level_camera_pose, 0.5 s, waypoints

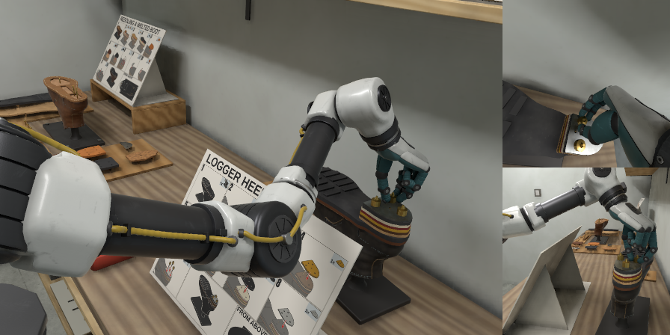R 289 421 763, -1 100 1, 96 1 28, 10, tips 13 34 124, 24 59 125, 6 59 124, -10 40 59, -21 40 54. Base. Camera 658, 2 44 90, 100 -4 0
R572605441499600501596501528010t500500500i500500500m500500500r500500500l500500500 B500500500

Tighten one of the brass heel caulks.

R572605441500600500598500481000t503513496i499495498m500497498r499502497l500501499
